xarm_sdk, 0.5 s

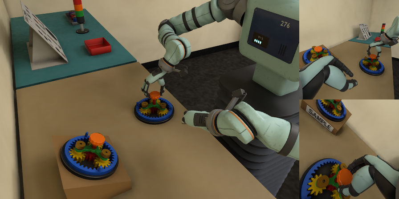R 418 -184 84, -5 -1 -100, 96 -26 -4, 36, tips 12 13 104, 18 62 105, 3 61 105. L 421 78 159, -40 -56 -73, -81 58 0, 3, tips 12 -28 104, 13 -51 106, 5 -37 62. Base. Camera 765 490 620, -35 -72 -60, -90 44 0
right.set_servo_cartesian([417.9, -184.1, 84.4, -177.4, 1.0, 74.8])
right.set_gripper_position(382)
right.move_thumb(12.2, 12.5, 104.5)
right.move_index(17.6, 62.3, 105.3)
right.move_middle(3.2, 60.5, 105.2)
left.set_servo_cartesian([420.7, 77.9, 158.7, -179.9, -43.1, -125.6])
left.set_gripper_position(31)
left.move_thumb(12.2, -28.1, 104.3)
left.move_index(13.0, -50.7, 105.5)
left.move_middle(5.4, -36.6, 62.1)
base.move(0.0, 0.0, 0.0)

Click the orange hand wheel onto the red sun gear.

right.set_servo_cartesian([418.9, -183.7, 82.6, -177.4, 1.0, 74.8])
right.set_gripper_position(216)
right.move_thumb(13.0, 28.0, 102.3)
right.move_index(17.5, 50.1, 103.1)
right.move_middle(3.2, 54.6, 103.9)
left.set_servo_cartesian([420.2, 77.9, 158.8, -179.8, -43.2, -125.6])
left.set_gripper_position(36)
left.move_thumb(11.8, -27.7, 104.3)
left.move_index(13.4, -50.6, 105.3)
left.move_middle(5.7, -37.0, 61.8)
base.move(-0.1, 0.0, 0.0)
